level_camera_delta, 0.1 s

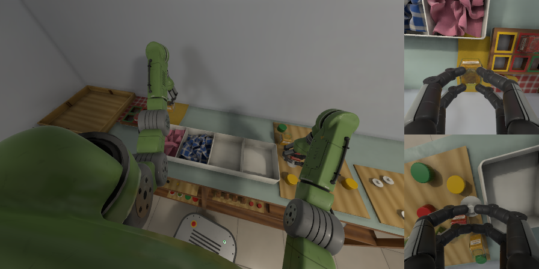R 413 562 280, 0 100 0, -90 0 43, 8, tips 18 -12 130, 18 12 130, -18 6 128, -18 -6 128. L -194 498 623, -3 100 4, -98 -4 21, 18, tips 18 16 147, 18 -18 146, -18 -18 146, -18 15 146. Base. Head 26 53. Camera 674, 0 80 60, 100 0 0

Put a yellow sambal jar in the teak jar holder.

R500500500500500500492t500506497i500488492m500494497r500506497 L496500501500500500485t499487495i502520491m502520491r502482493 B500500500
